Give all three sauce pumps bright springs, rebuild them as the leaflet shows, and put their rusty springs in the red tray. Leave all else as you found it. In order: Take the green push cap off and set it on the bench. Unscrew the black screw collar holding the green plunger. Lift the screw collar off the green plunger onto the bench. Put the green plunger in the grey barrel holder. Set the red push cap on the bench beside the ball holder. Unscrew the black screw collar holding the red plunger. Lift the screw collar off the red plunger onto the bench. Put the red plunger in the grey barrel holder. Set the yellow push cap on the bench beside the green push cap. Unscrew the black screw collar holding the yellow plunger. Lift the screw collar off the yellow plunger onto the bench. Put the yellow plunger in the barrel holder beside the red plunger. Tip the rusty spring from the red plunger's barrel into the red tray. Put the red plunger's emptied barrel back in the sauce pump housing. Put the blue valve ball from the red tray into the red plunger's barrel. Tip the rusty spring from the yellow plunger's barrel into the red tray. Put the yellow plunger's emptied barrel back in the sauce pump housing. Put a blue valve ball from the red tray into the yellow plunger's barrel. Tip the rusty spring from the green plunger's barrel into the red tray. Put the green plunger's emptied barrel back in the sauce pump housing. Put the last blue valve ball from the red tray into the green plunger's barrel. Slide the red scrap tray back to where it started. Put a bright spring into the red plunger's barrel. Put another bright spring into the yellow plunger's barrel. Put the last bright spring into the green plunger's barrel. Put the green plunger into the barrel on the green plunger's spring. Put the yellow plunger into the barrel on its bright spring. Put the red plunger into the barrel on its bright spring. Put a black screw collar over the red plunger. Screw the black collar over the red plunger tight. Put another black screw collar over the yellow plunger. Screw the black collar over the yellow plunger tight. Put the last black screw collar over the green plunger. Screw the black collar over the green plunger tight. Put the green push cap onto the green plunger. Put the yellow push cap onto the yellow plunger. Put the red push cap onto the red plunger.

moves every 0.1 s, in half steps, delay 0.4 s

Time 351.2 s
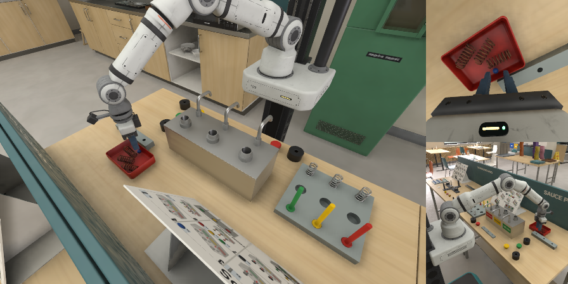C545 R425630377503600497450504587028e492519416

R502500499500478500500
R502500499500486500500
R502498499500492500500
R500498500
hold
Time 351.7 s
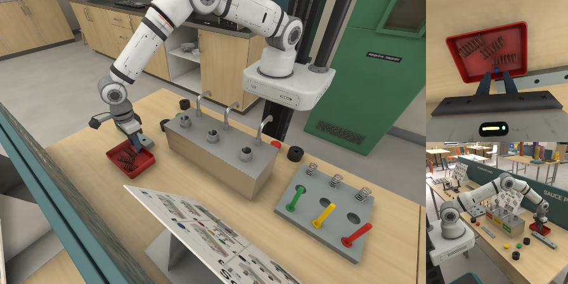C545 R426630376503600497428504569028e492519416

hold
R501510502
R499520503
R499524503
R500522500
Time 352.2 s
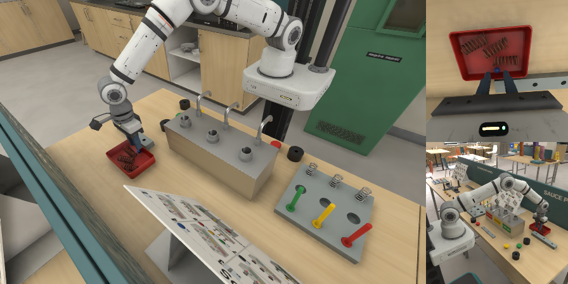C545 R426630376503600497423504564028e492519416

R500522500
R500522500
R501520502
R500516500
R500508500
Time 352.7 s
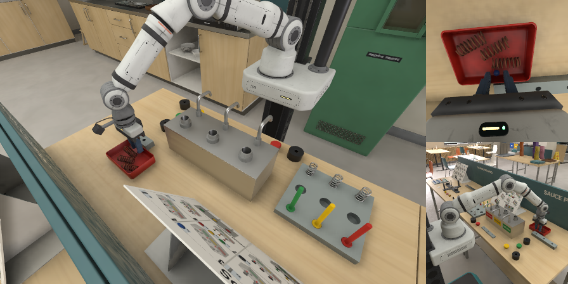C545 R426636376503600497423504564028e491522415

hold
R501500502500500500482
hold
R500500500
hold
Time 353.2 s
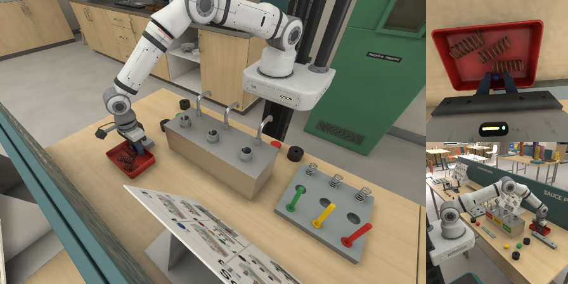C545 R426640376503600497423504564028e490525415

hold
hold
R500498500500500500495
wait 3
R500488500
R502476499
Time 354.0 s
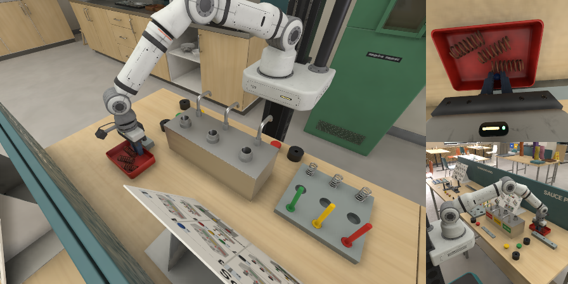C545 R426639376503600497423504564014e490525415

R502468499
R501464502
R501454502502502499500
R501444502
R510442502503508496500
R520446504504514494500
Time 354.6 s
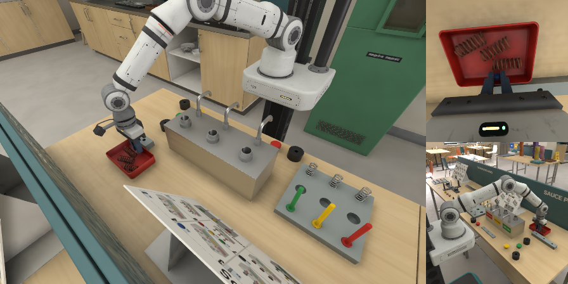C545 R426635376503600497423504564014e491522415

R529452504505520491500
R533456504506524490500
R538458504508526489500
R538460504508528489500
R537460502507528488500
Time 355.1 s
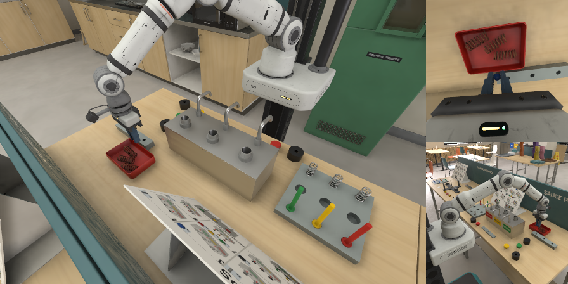C545 R429620377506600499429505570014e495511417

R537462502507526488500
R535462503507526488500
R538460504507526488500
R540462505507526488500
R542468504507526488500
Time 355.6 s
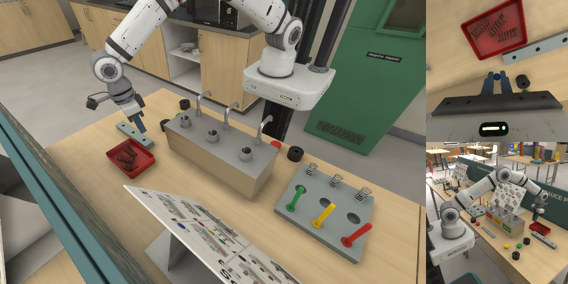C545 R439609378516599503449506586014e499505418

R545474505505528488500
R547480506505528487500
R551484508502526486500
R554490509502526486500
R555490508502526486500
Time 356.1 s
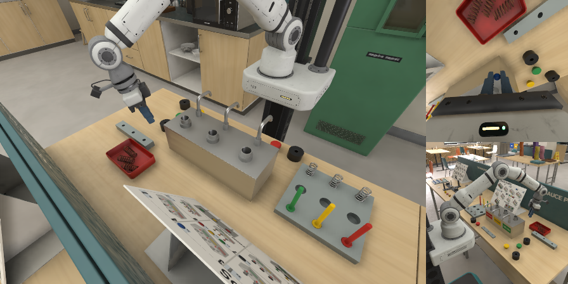C545 R448600379526596504470504595014e502500419

R555490508500526487500
R554488509500528487500
R553490507502526486500
R543498506501520488500
R529506506501514493500
